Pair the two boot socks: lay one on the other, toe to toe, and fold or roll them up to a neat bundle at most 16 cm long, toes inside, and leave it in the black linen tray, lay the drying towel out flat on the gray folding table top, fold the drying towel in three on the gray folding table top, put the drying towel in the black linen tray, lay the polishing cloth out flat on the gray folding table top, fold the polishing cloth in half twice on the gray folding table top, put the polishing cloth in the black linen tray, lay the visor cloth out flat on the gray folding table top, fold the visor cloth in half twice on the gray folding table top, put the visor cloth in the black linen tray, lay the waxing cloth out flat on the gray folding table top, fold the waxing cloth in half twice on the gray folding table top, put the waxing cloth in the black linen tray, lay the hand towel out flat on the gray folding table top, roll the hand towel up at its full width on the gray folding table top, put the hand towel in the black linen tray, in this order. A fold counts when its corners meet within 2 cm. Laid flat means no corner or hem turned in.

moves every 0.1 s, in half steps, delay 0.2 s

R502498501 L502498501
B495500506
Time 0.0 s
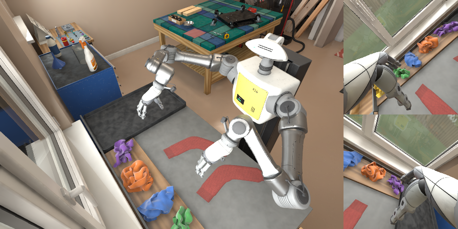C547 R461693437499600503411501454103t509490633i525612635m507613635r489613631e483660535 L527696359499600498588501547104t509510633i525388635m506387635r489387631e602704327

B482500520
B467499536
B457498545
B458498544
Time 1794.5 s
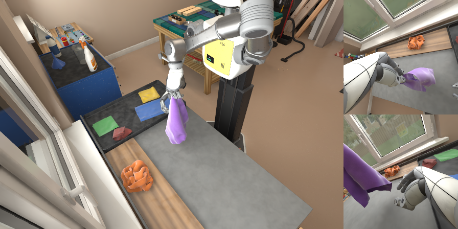C547 R484733482539548421410500456024t515530634i525571635m507570635r488572631e500719620 L494663439523594523529470591000t518450634i526441637m506449636r489448632e563568414

R518494495497510498500 L502498494499478502500t502482492
R518494495498510499500 L503500495499478502500t502482492
R518494495497512500500 L502500497500478500500t502482492
R518494495496512499500 L502498497500476500500t502482492
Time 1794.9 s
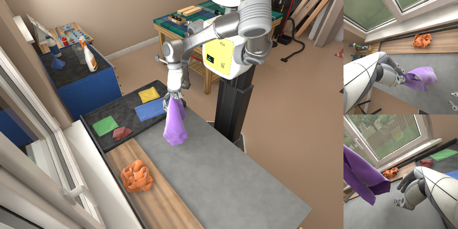C547 R487732481532545417407500464024t515530634i525571635m507570635r488572631e511725617 L494663437519595526514471595000t518450634i526441637m506449636r489448632e562568415

R518494495497512498500 L501498498500478500500t502482492
R519494494497514498500 L502498501500482500500t502482492
R520494492497516500500 L502498501500488500500t502482492
R519494491497520500500e581516461 L503498500500494500500t502482492
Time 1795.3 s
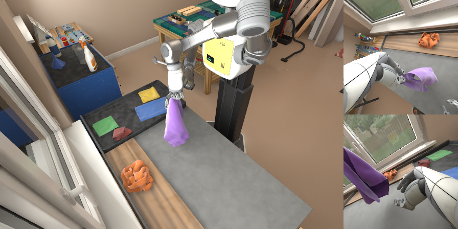C547 R490731480525544414404500472024t515530634i525571635m507570635r488572631e523729614 L494663437514595529498471596000t518450634i525441637m506449636r489448632e561568416

R520494489496522499500 Lt502482492
R521494488496522499500 Lt502482492
R522494489497522500500e589502453 Lt502482492
R522494489497522500500e573498459 Lt502482492
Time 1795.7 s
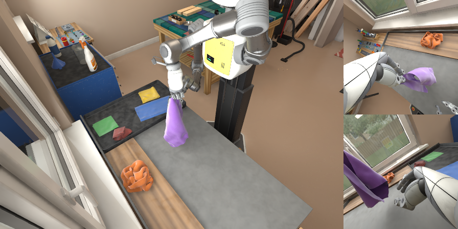C547 R493729477513541410401500486024t515530634i525571635m507570635r488572631e541732607 L494663436513594530493471595000t518450634i525441637m506449636r489448632e561568417

R522494486494522501500e564496462 Lt502482492
R522494486494520501500e556494461 Lt502482492
R522494486496520499500e547494465 Lt502482492
R519496487496518499500e532496471 Lt502482492
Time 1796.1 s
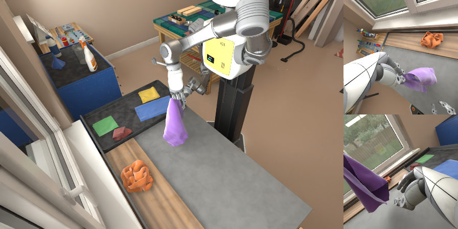C547 R496728475498539408400500502024t515530634i525571635m507570635r488572631e558731598 L494663436513594530493471595000t518450634i525441637m506449636r489448632e560568417

R515496489496514499500e519498477 Lt502482492
R509496494497508500500 L500498503500498500500t502482492
Lt502482492
Lt502482492
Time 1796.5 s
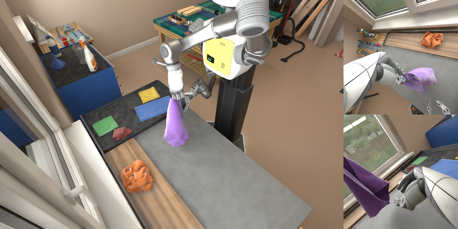C547 R500727471486537408401500515024t515530634i525571635m507570635r488572631e567730592 L494663436513594530493471595000t518450634i525441637m506449636r489448632e560568417

Lt502482492
L503498502t502482492
Lt502482492
Lt502482492
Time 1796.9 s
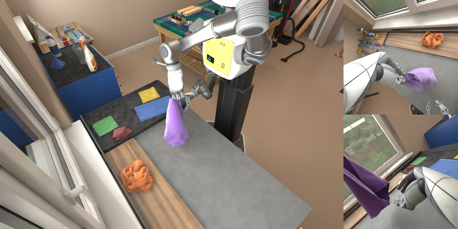C547 R500727471485536408401500516024t515530634i525571635m507570635r488572631e567730591 L494663436513594530492470595000t518450634i525441637m506449636r489448632e560568417

Lt502482492
Lt502482492
Lt502482492
Lt502482492
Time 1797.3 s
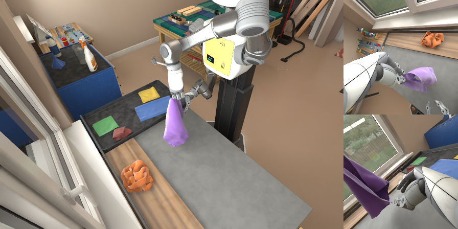C547 R500727471485536408401500516024t515530634i525571635m507570635r488572631e567730591 L494663436513594530492470595000t518450634i525441637m506449636r489448632e561568417

Lt502482492
Lt502482492
Lt502482492
Lt502482492
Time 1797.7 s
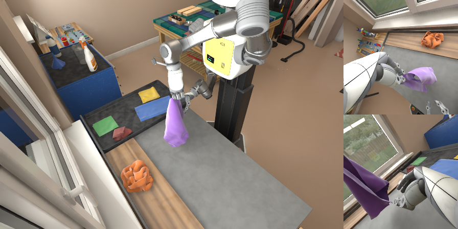C547 R500727471485536408401500516024t515530634i525571635m507570635r488572631e567730591 L494663436513594530492470595000t518450634i525441637m506449636r489448632e561568417

Lt502482492
R500500503 L500498503t502482492
L499498504t502482492
R501500506 Lt502482492
Lt502482492
Lt502482492
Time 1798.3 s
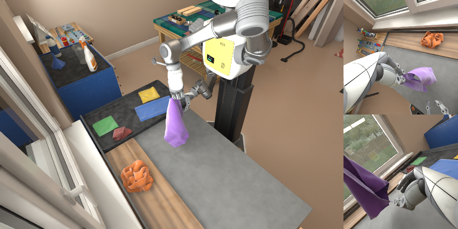C547 R500727471485536408401500516024t515530634i525571635m507570635r488572631e567730591 L494663437513594530492470595000t518450634i525441637m506449636r489448632e560568417

Lt502482492
Lt502482492
Lt502482492
Lt502482492
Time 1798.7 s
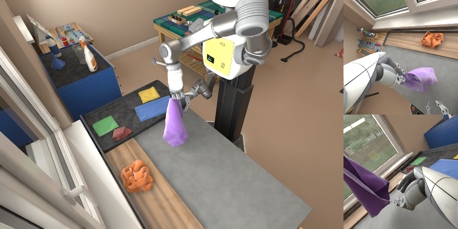C547 R500727472485536408401500516024t515530634i525571635m507570635r488572631e567730592 L494663437513594530492470595000t518450634i525441637m506449636r489448632e560568417

Lt502482492
Lt502482492
Lt502482492
Lt502482492
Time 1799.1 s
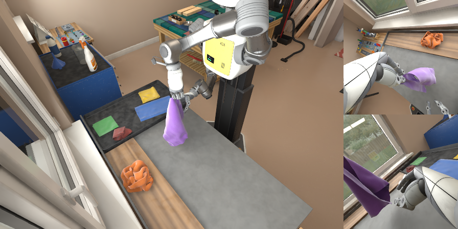C547 R500727472485536408401500516024t515530634i525571635m507570635r488572631e567730592 L493663437513594530492470595000t518450634i525441637m506449636r489448632e560568417

Lt502482492
Lt502482492
Lt502482492
Lt502482492
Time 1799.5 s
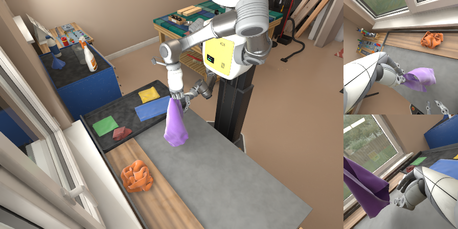C547 R500727472485536408401500516024t515530634i525571635m507570635r488572631e567730592 L493663437513594530492470595000t518450634i525441637m506449636r489448632e560568417

Lt502482492
Lt502482492
Lt502482492
Lt502482492
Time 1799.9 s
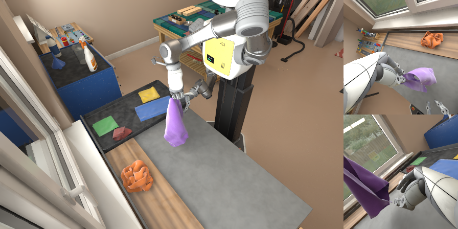C547 R500727472485536408401500516024t515530634i525571635m507570635r488572631e567730592 L493663437513594530492470595000t518450634i525441637m506449636r489448632e560568417

Lt502482492
Lt502482492
Lt502482492
Lt502482492
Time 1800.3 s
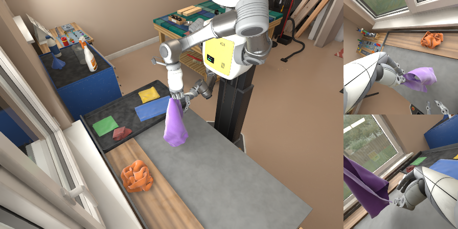C547 R500727472485536408401500516024t515530634i525571635m507570635r488572631e567730592 L493663437513594530492470595000t518450634i525441637m506449636r489448632e560568417

Lt502482492
Lt502482492
Lt502482492
Lt502482492
Lt502482492
Lt502482492
Lt502482492
Lt502482492
R502500497500502500500e492504494 Lt502482492
R504500491e485506490 Lt502482492
R505502482500504500500e479510485 Lt502482492
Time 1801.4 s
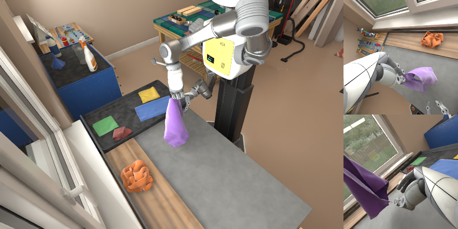C547 R500727472485536408401500516024t515530634i525571635m507570635r488572631e567730592 L493663437513594530492470595000t518450634i525441637m506449636r489448632e560568417

R506504477500506500500e471514479 Lt502482492
R505504472500508500500e463516476 Lt502482492e498496506
R505506472500506500500e471512472 Lt502482492
R502506472500504500500 Lt502482492
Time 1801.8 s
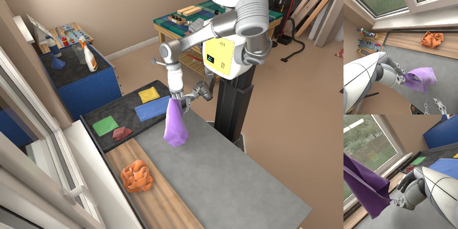C547 R501728468482536409402500519024t515530634i525571635m507570635r488572631e563732589 L494663437513594530492470595000t518450634i525441637m506449636r489448632e560568417

R500506473 Lt502482492
R495504472500502500500 Lt502482492
R492504473e476508471 Lt502482492
R493504478e462512481 Lt502482492
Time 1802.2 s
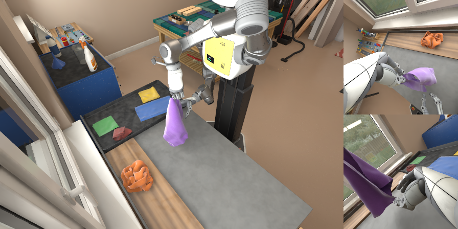C547 R501729462479536409403500523024t515530634i525571635m507570635r488572631e560734583 L493663437513594530492470595000t518450634i525441637m506449636r489448632e560567418

R494504484e460510487 Lt502482492
R496502492 Lt502482492
R498500499 Lt502482492
Lt502482492
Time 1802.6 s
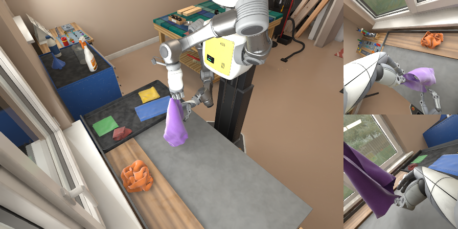C547 R499730456478536409403500524024t515530634i525571635m507570635r488572631e554736578 L493663436513594530492470595000t518450634i525441637m506449636r489448632e560567418

R502498501 Lt502482492
Lt502482492
Lt502482492
Lt502482492
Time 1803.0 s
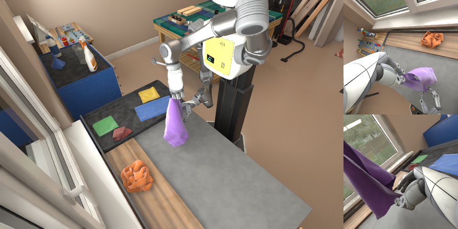C547 R499731456478536409403500523024t515530634i525571635m507570635r488572631e553736578 L494663437513594530492470595000t518450634i525441637m506449636r489448632e560567418

Lt502482492
Lt502482492
Lt502482492
Lt502482492
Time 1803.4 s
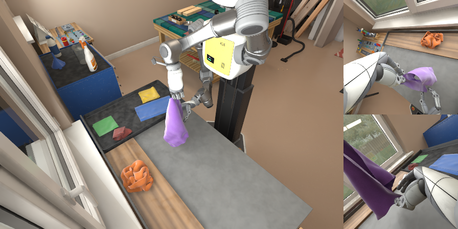C547 R499731456478536409403500523024t515530634i525571635m507570635r488572631e553736578 L493663437513594530492470595000t518450634i525441637m506449636r489448632e560567418

Lt502482492
Lt502482492
Lt502482492
Lt502482492
Rt500501500m500499500 Lt502482492
Rt501505500i500497500m500496500r500496500 Lt502482492
Ri500496500m500495500r500495500 Lt502482492
Rt501505500i500496500m500495500 Lt502482492
Rt501504500i500496500m500495500r500495500 Lt502482492
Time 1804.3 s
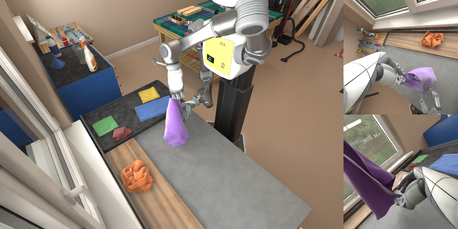C547 R499731456478536409403500523019t516533634i525570635m507568635r488570631e553736578 L494663437513594530492470595000t518450634i525441637m506449636r489448632e560567418

Rt501504500i500496500m500495500r500495500 Lt502482492
Rt501504500i500496500m500495500r500495500 Lt502482492
Rt501504500i500495500m500495500r500495500 Lt502482492
Ri500495500m500495500r500495500 Lt502482492
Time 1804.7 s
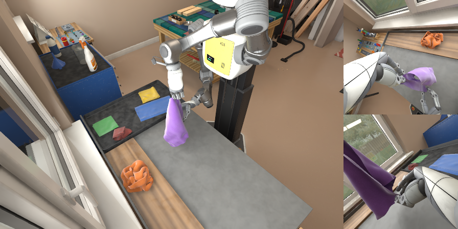C547 R499731456478536409403500523008t517538634i525564635m507562635r488563631e553736578 L494663437513594530492470595000t518450634i525441637m506449636r489448632e560567418

Rt501504500i500495500m500495500r500495500 Lt502482492
Ri500495500m500494500r500495500 Lt502482492
Rt501504500i500495500m500494500r500495500 Lt502482492
Rt501504500i500494499r500495500 Lt502482492
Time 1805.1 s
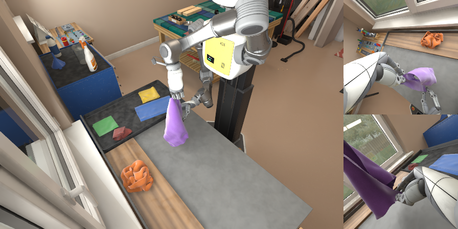C547 R499731456478536409403500523000t517542634i525559636m507556636r488557631e553736578 L494663437513594530492470595000t518450634i525441637m506449636r489448632e560567418

Rt501506500i500494499 Lt502482492
Rt501504499i499497499m499497498 Lt502482492
Rt501509497i498495498m499495497 Lt502482492
Rt502514495i498492497m499494497 Lt502482492
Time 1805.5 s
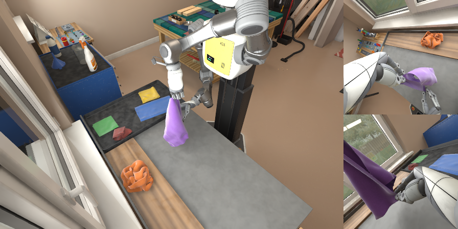C547 R499731456478536409403500523000t517542636i526555636m507554637r488552631e553736578 L494663437513594530492470595000t518450634i525441637m506449636r489448632e560567418

Rt502515495 Lt502482492
Rt502515495 Lt502482492
Rt502515495 Lt502482492
Rt502515495 Lt502482492
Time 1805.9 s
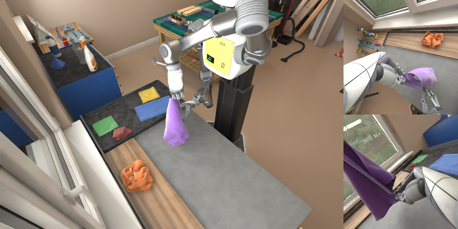C547 R499731456478536409403500523000t517541635i525552635m507552636r488552631e553736578 L494663437513594530492470595000t518450634i525441637m506449636r489448632e560567418

Rt502515495 Lt502482492
Rt502515495 Lt502482492
Rt502515495 Lt502482492
Rt502517494i498493497m499495497 Lt502482492
Rt503524491i497490496m499493496 Lt502482492
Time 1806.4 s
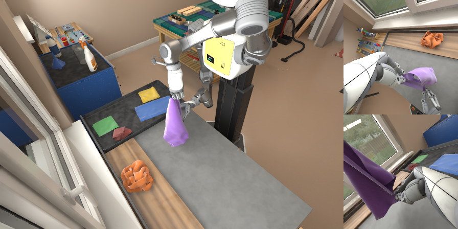C547 R499731456478536409403500523000t517542635i525552635m506552636r488552631e553736578 L494663437513594530492470595000t518450634i525441637m506449636r489448632e560567418

Rt503524491 Lt502482492
Rt503524491i497490496 Lt502482492
Rt503523491 Lt502482492
Rt503523491 Lt502482492
Rt503523491 Lt502482492
Rt503523491 Lt502482492
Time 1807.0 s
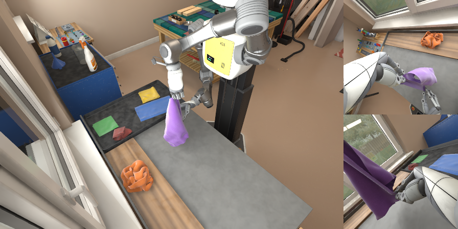C547 R499731456478536409403500523000t517543635i526552635m506551636r488552631e553736578 L494663437513594530492470595000t518450634i525441637m506449636r489448632e560567418

Rt503523491 Lt502482492
R495492504501496498500t503523491e480504503 L501498498t502482492
R488482506503490500500t503523491e463508508 L501498491t502482492
R478468511507484500500t503522491e436510514 L502498484503500500500t502482492
R470460515510480500500t502522491e407510518 L501500478504500501500t502482492
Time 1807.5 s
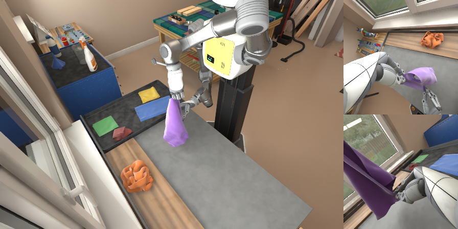C547 R498730456480537409402500521000t517544635i526552635m506551636r488552631e552736578 L494663436513594530492470595000t518450634i525441637m506449636r489448632e560567417

R468454514511476498500t502522491e384506519 L500498476506500502500t502482492
R468454514511476498500t502522491e372498515 L502498477506500502500t502482492
R469456513513476499500t502522491 L502498477504500501500t502482492
R469456510512476501500t502522491e390486503 L502498477504500501500t502482492
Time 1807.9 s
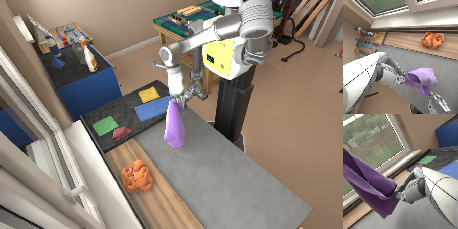C547 R493722458495543410400500506000t517544635i526552635m506551636r488552631e534738582 L493663431512593534492467594000t518450634i525441637m506449636r489448632e563569414

R468458507515478503500t502522491 L502498480504500501500t502482492
R469460505518482505500t502522491 L501500481t502482492
R469460505521484505500t502522491 L501504481503498500500t502482492
R469462505521484505500t502522491 L503506482t502482492
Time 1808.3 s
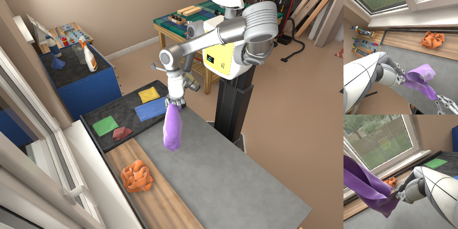C547 R486714460509552415401499489000t518545635i526553635m506551636r488552631e510735583 L494663426512592537493464593000t518450634i525441637m506449636r489448632e566571411

R469462505521482508500t502522491 L502506484503500500500t502482492
R469462505521484508500t502522491e406458478 L500508483503500502500t502482492
R469462505521484508500t502522491 L500510483t502482492
R469464505520484507500t502521491 L502510484503498500500t502482492
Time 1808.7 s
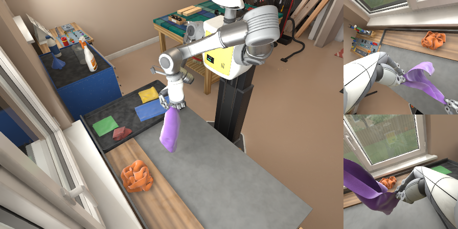C547 R480707461516565425403497477000t518545635i526553635m506551636r488552631e492730578 L493665422512591539492462592000t518450634i525441637m506449636r489448632e567573408

R471466504521484505500t502521491 L500512486503500500500t502482492
R471466504521484505500t502521491e410436486 L500514486503500500500t502482492
R471466504521484508500t502521491 L500514486t502482492
R472468502521484508500t502521491 L502512487503498502500t502482492
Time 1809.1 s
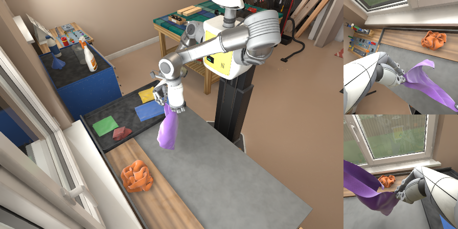C547 R474701463521576438406497465000t518545634i526553635m506551636r488552631e475720574 L493667418512590541492459591000t518450634i525441637m506449636r489448632e567575406

R474468502520484507500t502521492e437436485 L502510487503498502500t502482492
R476468500520482507500t502521492 L502510487t502482492
R477468501521484508500t502521492 L500512490503500500500t502482492
R479470502523488509500t502521491 L500512493504500501500t502482492
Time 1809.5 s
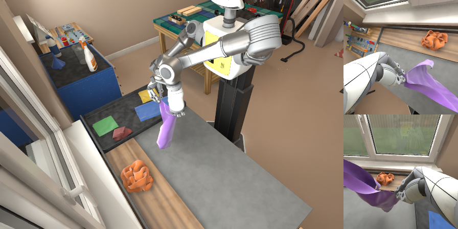C547 R468695463523585453411498454000t518545634i526553635m506551636r488552631e459706571 L493670415511589543491457590000t519450634i525441637m506449636r489448632e568578404

R480472501522492511500t502521491 L500510493t502482492
R482472497522494513500t502521491 L501508491502498501500t502482492
R485472497521494515500t502520491 L501510491503498500500t502482492
R486474495521496515500t502520491 L500512493t502482492
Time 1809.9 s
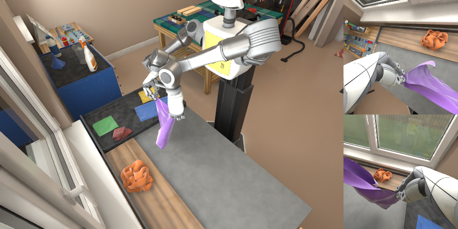C547 R462690464520593469415500447000t518546634i526553636m506551636r488552631e449694566 L492673413511589545491455589000t519450634i525441637m506449636r489448632e568580402

R485476494521496515500t502520492e470434467 L499512494502500501500t502482492
R486476495523494516500t502520492e464418475 L499510494503498502500t502482492
R486476495523494516500t502520492e466410479 L501508496504498501500t502482492
R486478495522496513500t502520492e472412480 L501508496t502482492
